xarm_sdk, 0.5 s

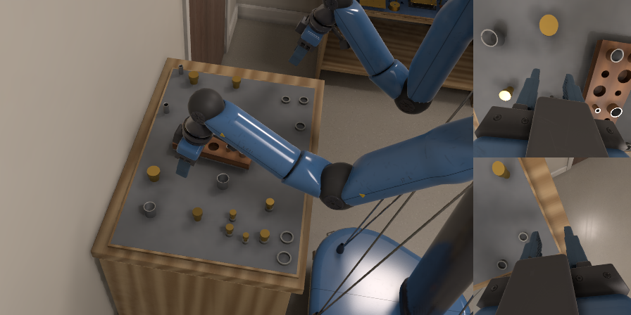R 411 -354 114, 33 -8 -94, -23 -97 0, 40. L 638 65 87, 23 -5 -97, -20 -98 0, 41. Base. Camera 435 811 1070, 7 -62 -78, -99 -16 4
right.set_servo_cartesian([411.2, -353.7, 114.1, -179.9, -20.0, -13.6])
right.set_gripper_position(360)
left.set_servo_cartesian([638.3, 65.4, 86.5, 179.9, -13.5, -11.5])
left.set_gripper_position(368)
base.move(0.0, 0.0, 0.0)

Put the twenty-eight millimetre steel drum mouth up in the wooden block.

right.set_servo_cartesian([411.4, -353.3, 114.1, -180.0, -19.9, -13.6])
left.set_servo_cartesian([696.5, 158.7, 79.6, 180.2, -14.1, -17.7])
base.move(-0.2, 0.1, 0.0)
